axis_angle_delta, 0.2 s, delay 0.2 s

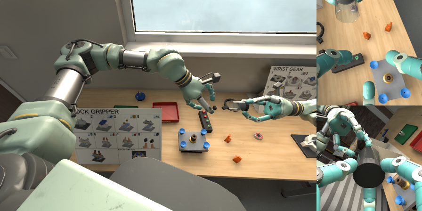R 539 -185 1139, -25 97 -4, 13 -1 -99, 37, tips 0 -26 146, 22 13 146, -24 14 146. L 475 -35 1149, 16 -67 -73, -87 -44 22, 52, tips 0 34 147, 29 -17 146, -29 -17 147. Base. Head 21 49. Camera 101 27 1523, 61 24 -75, 36 -93 0

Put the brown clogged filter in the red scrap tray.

right position: -0.4 -2.8 -2.0; rotation: -0.76 -0.55 0.34 19.6; gripper: 2.2; thumb: 0.0 2.3 -1.0; index: -2.5 -1.7 -1.5; middle: 2.7 -1.7 -1.5
left position: -2.8 0.0 -5.2; rotation: 0.65 0.41 0.64 20.7; gripper: 5.2; index: 0.1 0.0 0.0; middle: 0.0 0.0 0.0
base: 0.0 0.0 0.0
